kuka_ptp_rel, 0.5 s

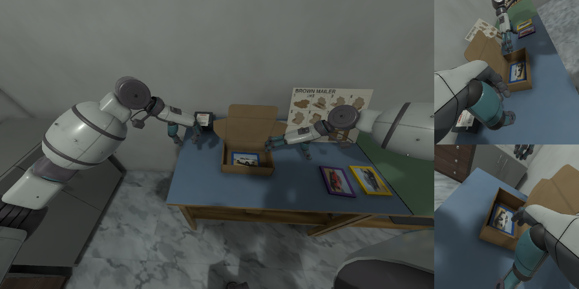R joints 35 90 -34 114 113 -44 -54, 519 -431 108, 0 1 -100, 47 88 1, 119, tips 22 -36 139, 30 151 139, 6 151 140. L joints 74 35 -48 113 80 -81 -22, 610 10 215, 0 -1 -100, -10 100 -1, 34, tips 21 -31 153, 30 -85 155, 6 -85 154. Torso joints 485. Base. Head -13 48. Camera 189 -18 647, 65 -15 -75, -23 -97 0

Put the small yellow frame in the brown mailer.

R: PTP_REL {A1 5.45, A2 15.40, A3 -19.80, A4 0.12, A5 21.14, A6 19.54, A7 -7.08}
L: PTP_REL {A1 0.01, A2 -0.06, A3 -0.04, A4 0.01, A5 -0.06, A6 -0.02, A7 0.06}
L: GRIP(33.7)
